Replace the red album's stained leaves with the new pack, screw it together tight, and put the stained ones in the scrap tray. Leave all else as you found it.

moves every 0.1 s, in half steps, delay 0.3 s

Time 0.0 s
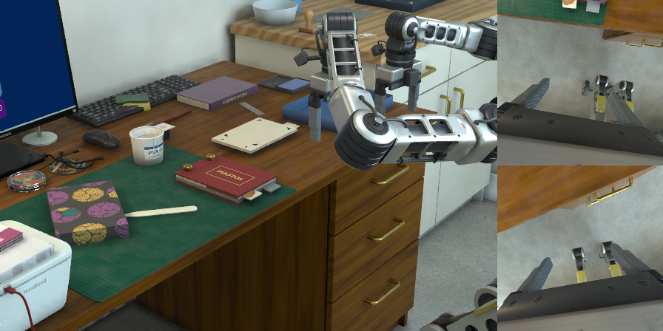C524 R586678713500600500574500568110e645642749 L543661648500600500574500568110e548638584

hold
B500500502
B502500508
B504500515
B505500523
B506500531
R500500498 L500500498 B508500539
B510501545
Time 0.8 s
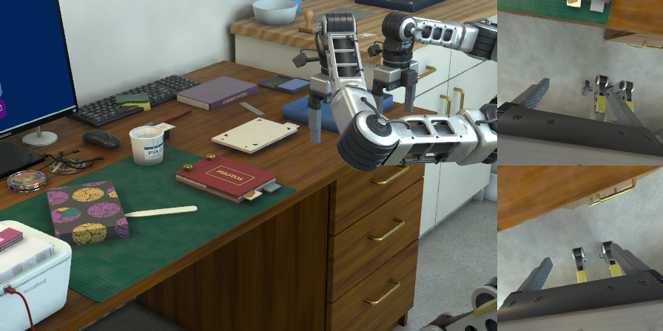C524 R583678711500600500572500570110e642642749 L542661645500600500572500570110e549638582

B511501552
B512501558
L502500498 B514500563
B515501568
B516501572
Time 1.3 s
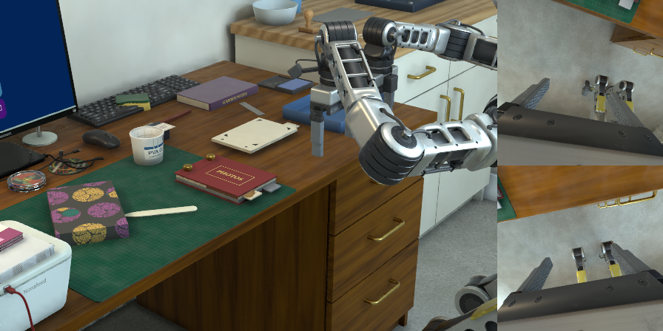C524 R570678700500600500559500581110e624642748 L540661628500600500559500581110e557638568

R500500498 B516501576
B517501579
B517501582
B518502584
B518502584
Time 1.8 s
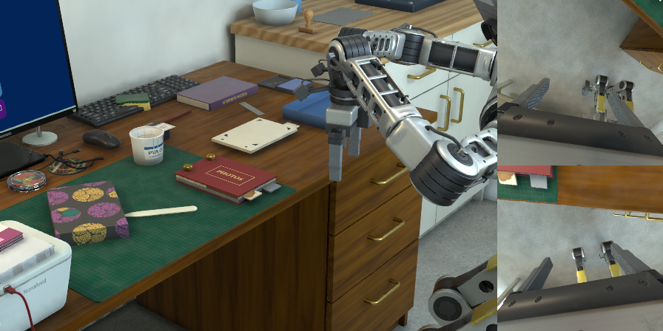C524 R553678679500600500536500593110e593642740 L544661602500600500536500593110e575639549

B518501584
B518501583
B518501582
R500500498 B517501580
B516501578
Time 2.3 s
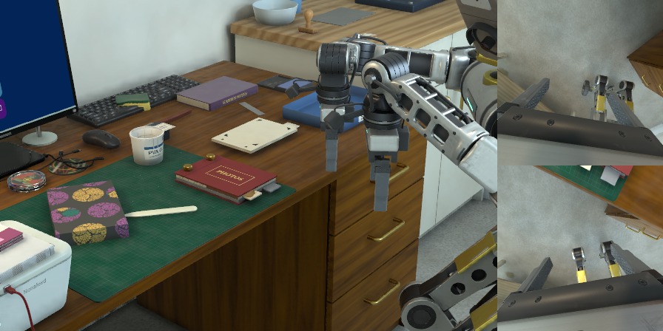C524 R541678650500600500505500600110e560642720 L556661573500600500505500600110e602639533

B516501574
B515501570
B514501565
B513501559
B512501553
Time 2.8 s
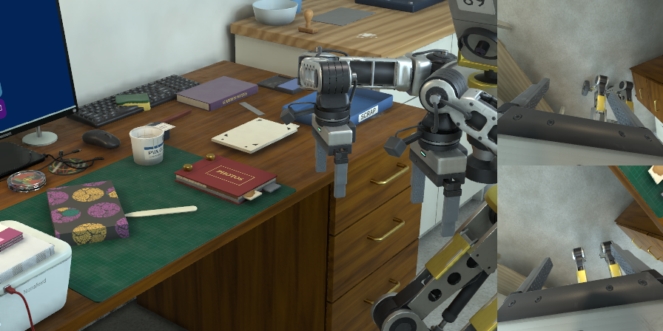C524 R538678620500600500476500597110e536642692 L575661552500600500476500597110e631639526

R498500502 L498500500 B510501547
B508500541
B507500534
B506500526
B504500518
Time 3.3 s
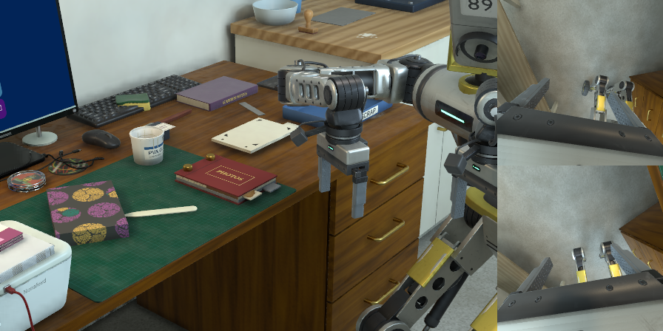C524 R541678600500600500457500590110e525642669 L591661540500600500457500590110e653639527

R498500502 L498500500 B502500510
B501500502
B502500492
B505500480
B508500468
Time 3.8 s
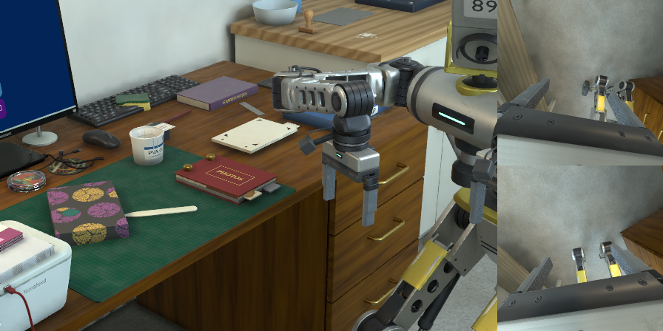C524 R544678593500600500450500587110e521642659 L598661537500600500450500587110e662639528

L498500500 B511500457
B513499448
L498500502 B515499440
R498500502 L498500502 B516499433
L498500500 B518499427
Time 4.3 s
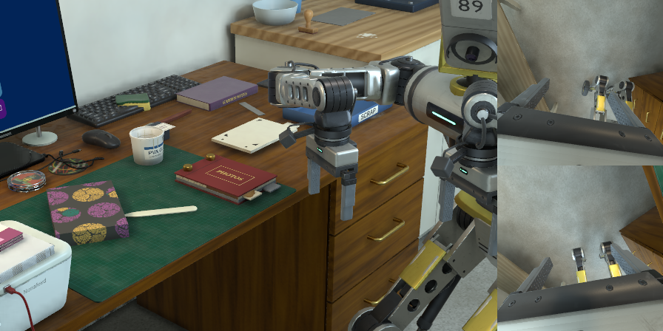C524 R534678600500600500460500592110e519642666 L582661538500600500460500592110e648638524

B519499423
B519498421
B519498421
B519499423
B518499427
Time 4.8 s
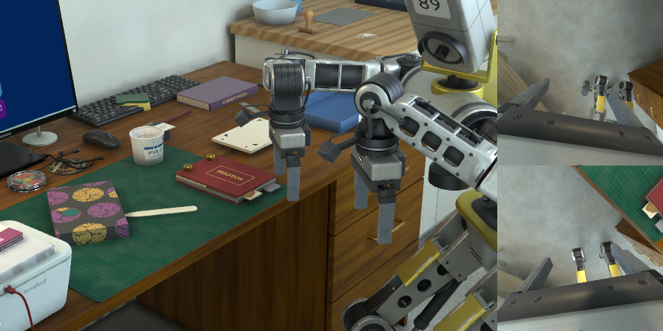C524 R514678622500600500485500599110e518642689 L544661550500600500485500599110e605638519

L500500500 B516499432
B515499439
B513499447
B511499456
L502500500 B508500467
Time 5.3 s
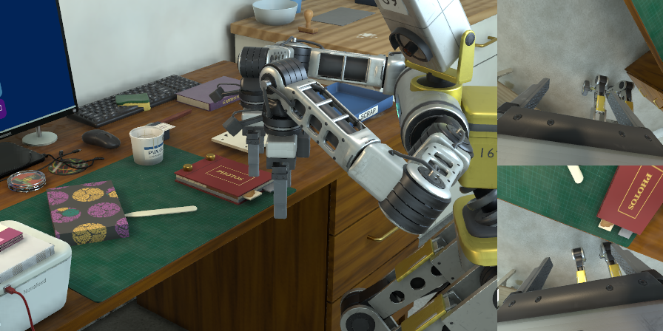C524 R501678650500600500513500599110e523642714 L510661573500600500513500599110e559638526

R500500498 L502500498 B505500478
B502500490
L502498498
B500500499
R500500498 B501500496
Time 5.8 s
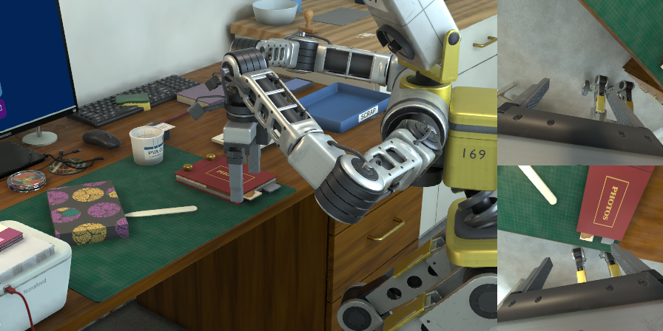C524 R498678664500600500526500597110e528642726 L496661586500600500526500597110e536638535

B502500494
R500500500 B502500493
B502500491
B502500489
B503500488
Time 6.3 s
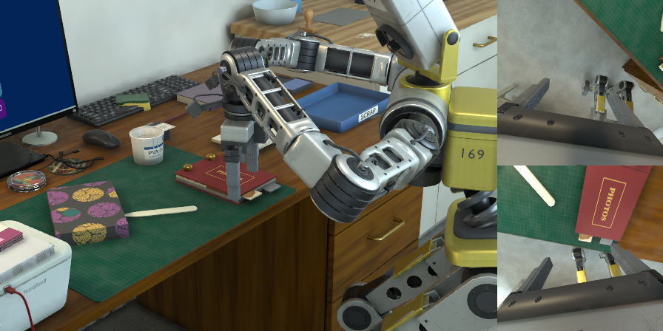C524 R497678665500600500527500596110e529642727 L495661587500600500527500596110e534638536

B504500488
B504500486
B503500485
B503500484
B504500484
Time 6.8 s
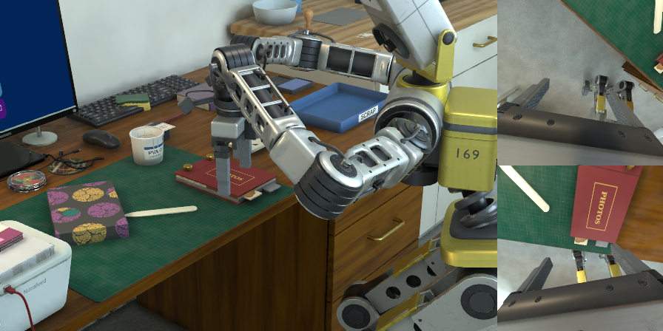C524 R497678670500600500531500595110e531642730 L491661592500600500531500595110e529638539

B505500483
B505500482
B504500482
B504500482
B504500483
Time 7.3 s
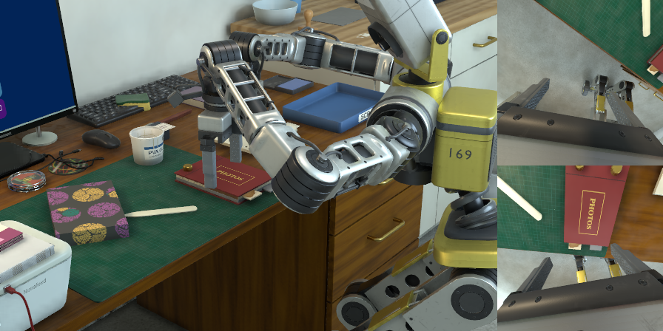C524 R496678676500600500537500593110e533642734 L486661599500600500537500593110e520638543

B504500483
B504500483
B504500484
B504500485
B504500486
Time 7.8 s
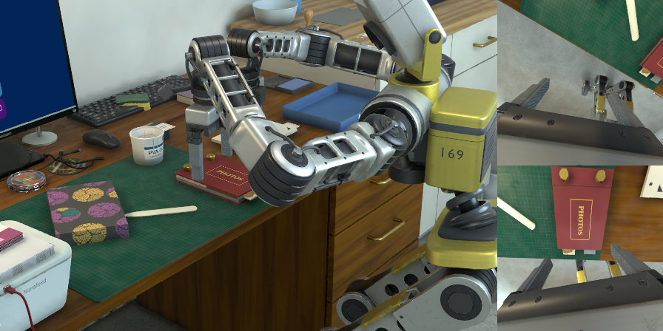C524 R496678684500600500543500590110e537642739 L481661607500600500543500590110e511638549

B503500486
B503500488
B503500489
B502500491
B502500492
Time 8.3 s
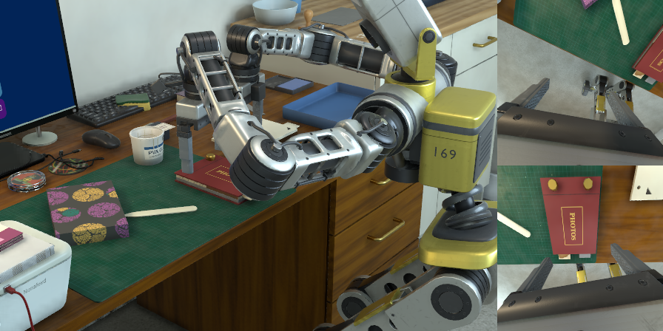C524 R496678690500600500548500588110e540642743 L477661615500600500548500588110e503638555

B501500494
B501500495
hold
hold
B500500499
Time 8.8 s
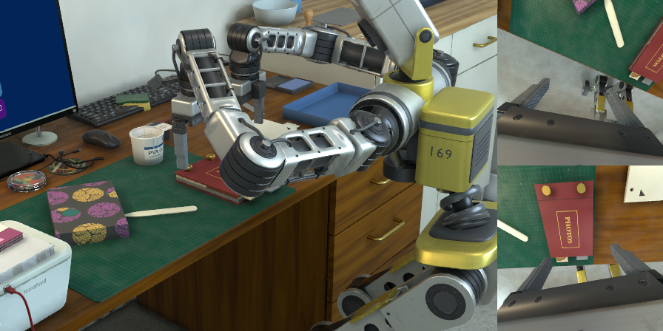C524 R496678693500600500550500586110e542642745 L475661618500600500550500586110e499638559

hold
B501500497
B501500496
B501500496
B501500495
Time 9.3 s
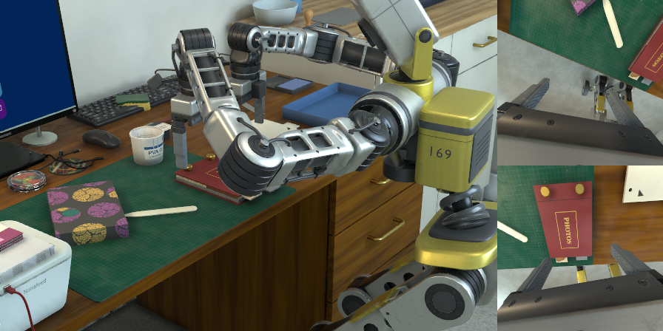C524 R497678694500600500551500586110e543642746 L474661619500600500551500586110e499638559

B502500494
B502500493
B502500493
B502500492
B502500492
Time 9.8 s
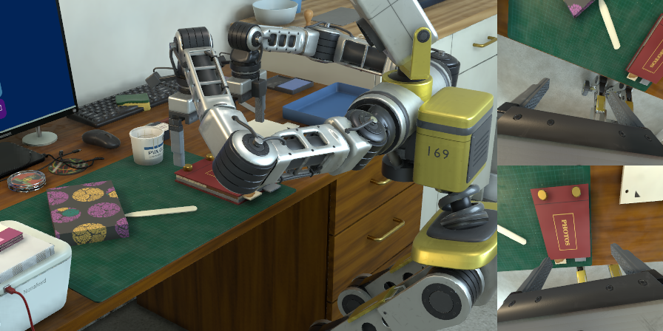C524 R497678696500600500552500585110e544642747 L473661622500600500553500585110e496638561

B502500492
B502500491
B502500491
B502500491
B499499504
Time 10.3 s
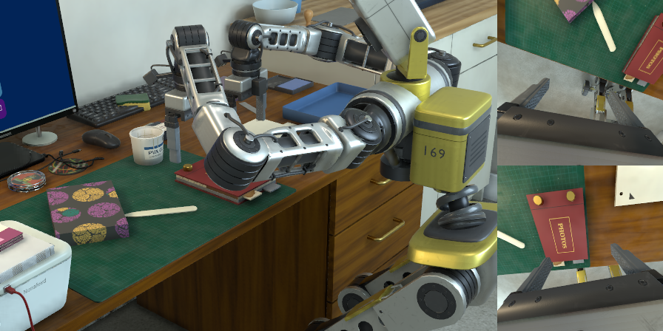C524 R497678699500600500555500584110e546642749 L471661626500600500555500584110e493638564

B497497517
B496497521
hold
hold
hold
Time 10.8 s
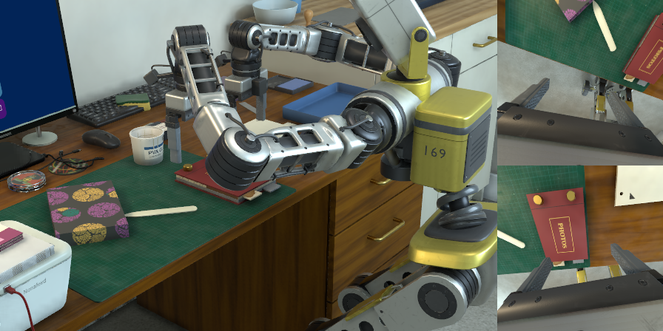C524 R497678698500600500554500584110e546642749 L472661624500600500554500584110e493638564

hold
hold
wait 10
B500500502
B499500506
B498500509
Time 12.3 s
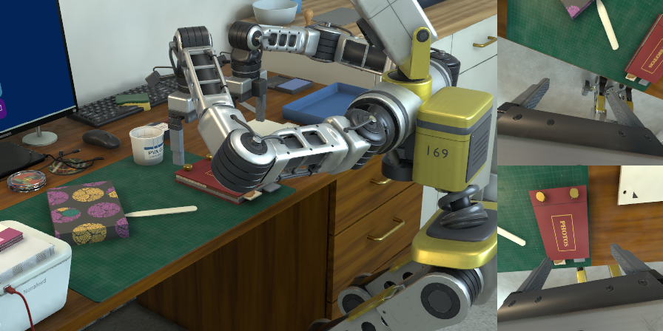C524 R497678697500600500553500585110e544642748 L473661623500600500553500585110e496638562

B497500508
R500500500500500500460 L500500502500500500460 B500500499
R501506496503502504460 L500504514500506500460
R503516492505504507460e502492502 L499512535500514500460
R507530481510508513500e502484500 L500522561500524500467
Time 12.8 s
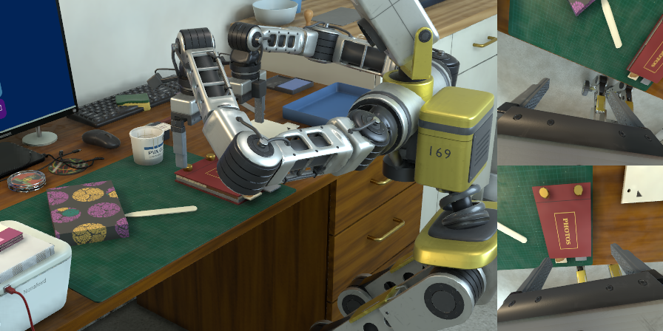C524 R497678694500600500551500586110e543642746 L474661620500600500551500586110e498638560

R510540470515510520500 L502528585500534500500
R510548466515510524500 L500534601500542500500
R511548466515512524460 L500536605500544500500
R512546470515512522460 L500536605500542500500
R511544474513508518460 L502536605502542500500e463486586
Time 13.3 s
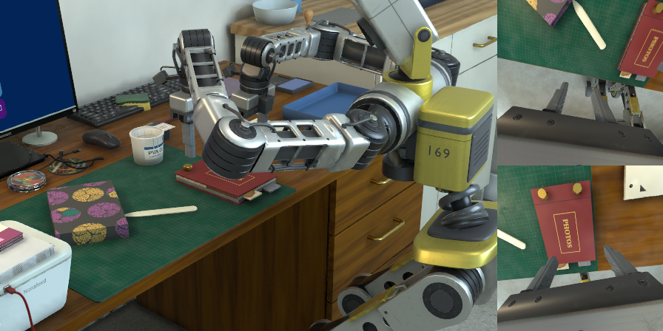C524 R498685691488599509557499582072e543640746 L474666636500600500569500573044e492635568

R508538485508504511500 L500536605502542500500
R503530494505502505500 L499534607502544502500
R500518498 L500534605502544502500
L502534603502542500500
L500536605502542500500e494506600
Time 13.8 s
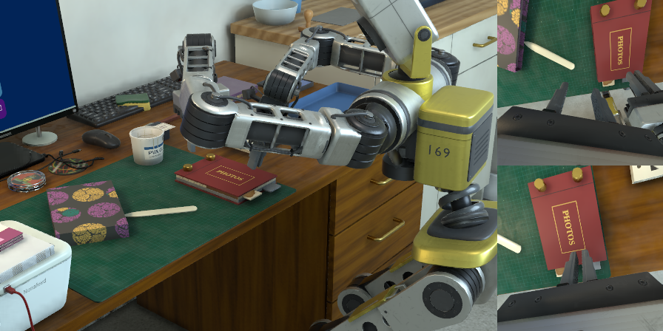C524 R501697684474594521563500578009e540642741 L474676664501600499592500540044e481631591

L501538607500544502500
L503536607500544502500
L502536605502542500500
L501536593502538500500
L500536577502532502500
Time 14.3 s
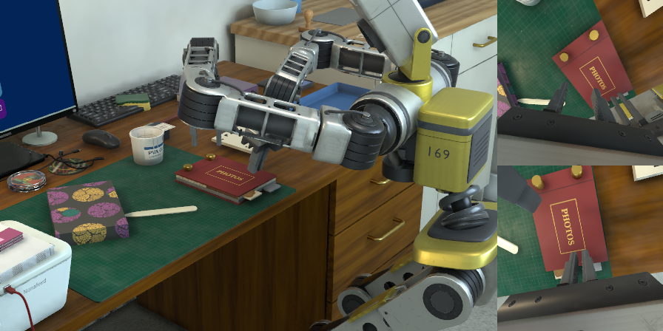C524 R501698684473594522563500577009e540644740 L474686692500600499600500501044e477633618

L501536550502520502500
L499534522500510502500
L497524506
hold
hold
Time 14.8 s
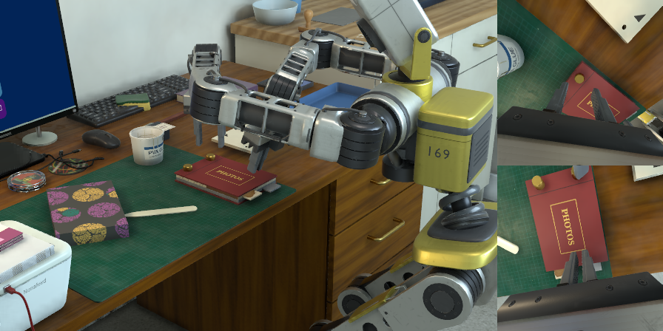C524 R501698684473594522563500577009e540644740 L475696712500600500596499473044e481640640

hold
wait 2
R501510504500502500500 L501512504e502498502
R501522506 L501524508
R501530506 L501528508
R501530506 L501526504
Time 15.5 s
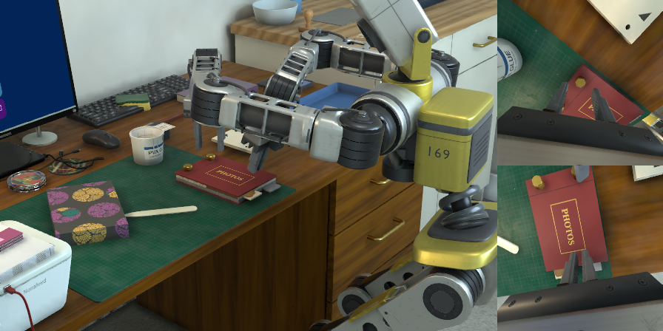C524 R501698684473594522563500577009e540644740 L474698713500600500596500472044e481642641

R501520504 L500518500
L500506500
hold
L498500500500500500460
L500500500500500500460
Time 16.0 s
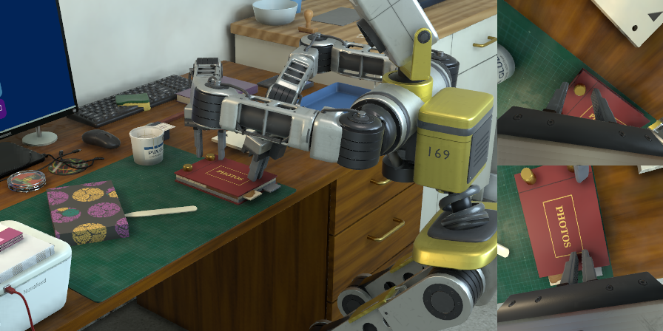C524 R501704685473594522564500577009e540647741 L475704714500600500596500472044e481644642

L500500500500500500470
hold
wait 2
L500500500500474500500
L500500500500444500500
L498498500500418500500
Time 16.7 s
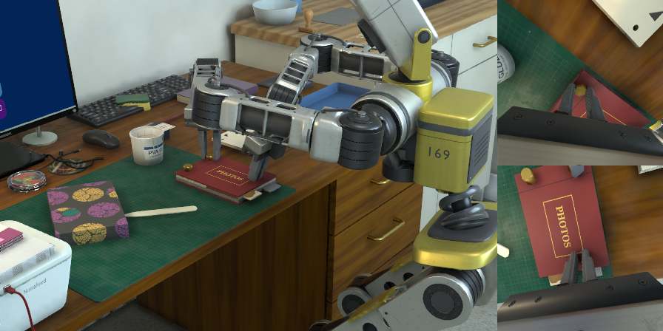C524 R501704685473594522564500577009e540647741 L475704714500600500596500473021e481644642

L498498502502402500500e500490500
L498498502502394500500
L496498503500392500500
L496498503500392500500e502492502
L496498503500392500500
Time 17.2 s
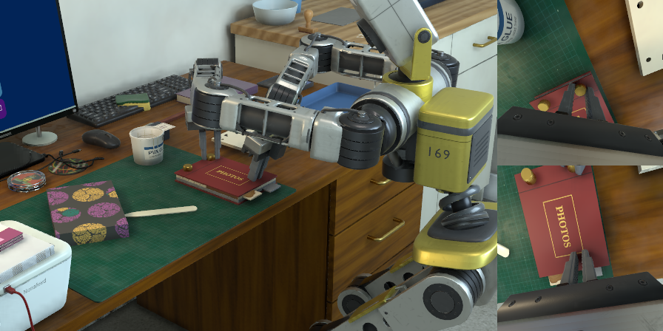C524 R501704685473594522564500577009e540646741 L475704714500600500596500527021e481643642

L496498501500392502500
L496498501500394502500e502490500
L496498501500394502500
L496498501500392502500
L496498501500392502500e502488500
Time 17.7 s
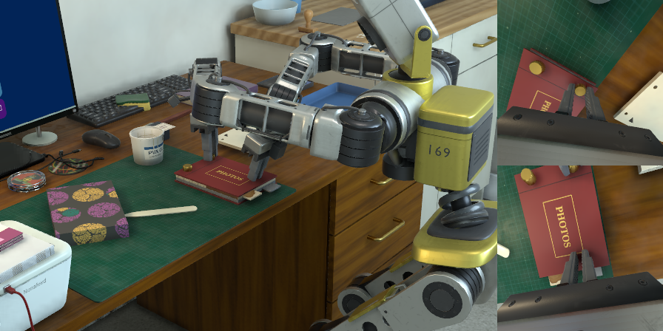C524 R501704685473594522564500577009e540646741 L475704714501600500529500596021e481642643

L498498500500392502500
L498498498500392500500
L498498500500396500500e502488502
L500498500500410500500
L500498498500430500514
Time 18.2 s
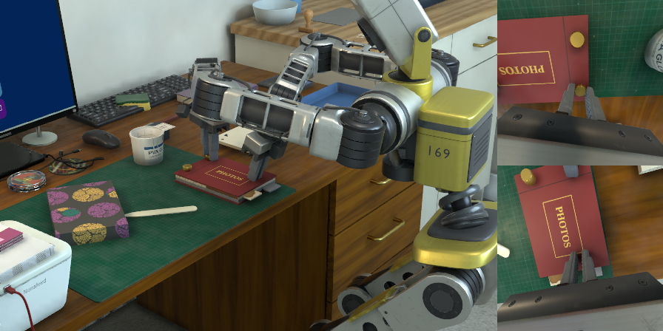C524 R501704685473594522564500577009e540646741 L474704714500600500436500577021e482640643

L500498498500460500510
hold
hold
hold
hold
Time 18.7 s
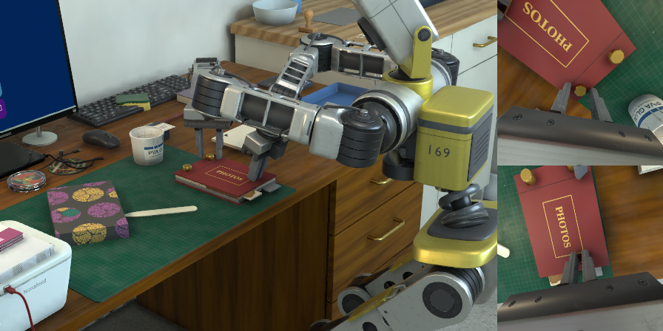C524 R501704685473594522564500577009e540646741 L474703714500600500401500516031e482638643

L500500500500528500500
L500500500500558500500
L500502500500586500500e500502502
L500502500500604500500
L500500502500610500500
L498500500500612500500
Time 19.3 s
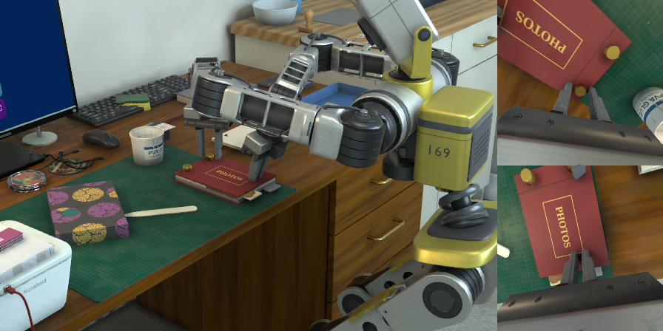C524 R501704685473594522564500577009e540646741 L474703714500600500406500535031e482639643

L500502500500612500500e500506500
L500502498500612500500
L500500500500614500500
L498500500500614500500e498504500
L500500500500612500500
